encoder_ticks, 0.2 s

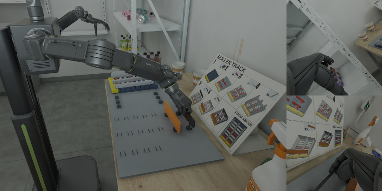R joints 95 47 -123 71 57 -58 119, 649 -428 62, 27 8 -96, 34 -94 2, 0, tips -3 42 98, 17 31 100, 7 46 105, -8 36 47, -18 35 42. L joints 132 116 -103 130 78 -68 16, 389 440 280, 31 0 -95, -95 0 -31, 81, tips 13 10 103, 18 -89 104, 3 -90 105, -11 -90 102, -24 -88 86. Torso joints 787. Base. Camera 252 -1100 541, 25 85 -46, 96 -28 0
3131,2581,644,2857,2699,1393,3406,0,-3,42,98,17,31,100,7,46,105,-8,36,47,-18,35,42,3552,3369,876,3531,2932,1279,2229,81,13,10,103,18,-89,104,3,-90,105,-11,-90,102,-24,-88,86,787,0,0,2048

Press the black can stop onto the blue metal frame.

3130,2580,645,2857,2698,1392,3408,0,16,67,83,15,25,96,3,27,94,-8,36,47,-18,35,43,3552,3369,875,3531,2932,1279,2230,81,13,10,103,18,-89,104,3,-90,105,-11,-90,102,-24,-88,86,787,0,0,2048
